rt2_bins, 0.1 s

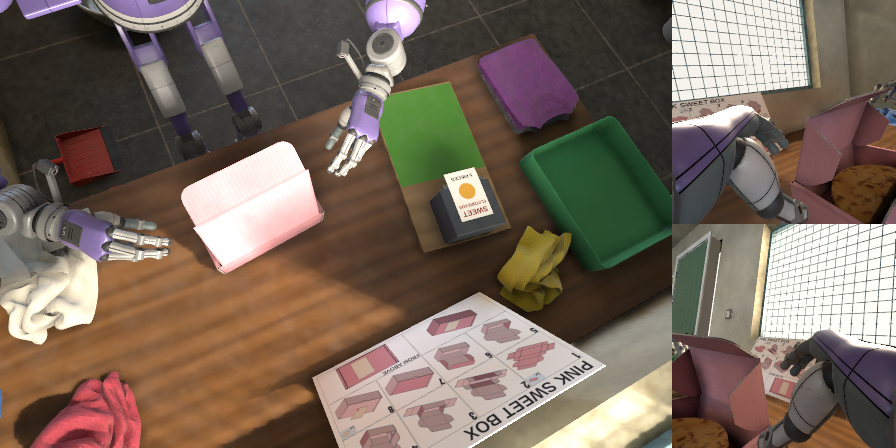R 555 -201 171, 31 73 -61, 74 22 64, 79, tips 15 0 125, 24 94 125, 6 94 125, -10 40 66. L 551 163 156, 18 -65 -74, -81 32 -48, 70, tips 15 -5 124, 24 -89 125, 6 -89 126, -10 -40 66. Base. Camera 823 -44 843, -20 20 -96, 47 88 8

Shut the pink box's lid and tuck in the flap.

0 127 128 133 127 132 123 43 128 128 128 128 128 128 128 128 128 128 128 128 131 129 130 137 137 127 69 128 128 128 128 128 128 128 128 128 128 128 128 128 128 128
